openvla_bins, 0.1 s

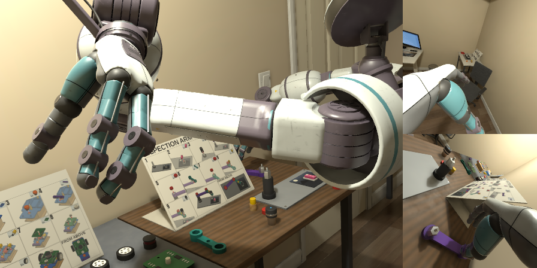R 182 79 1910, -20 85 48, -59 28 -76, 61, tips 22 17 153, 34 99 154, 9 99 154. L -140 28 456, -46 85 -26, -67 -14 73, 119, tips 21 14 152, 30 -130 154, 6 -130 154. Base. Camera 720, -10 -96 -27

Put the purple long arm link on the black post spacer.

120 136 140 128 129 129 132 128 128 128 128 128 128 128 128 128 128 128 128 128 128 128 255 128 128 128 128 128 128 128 128 128 128 128 128
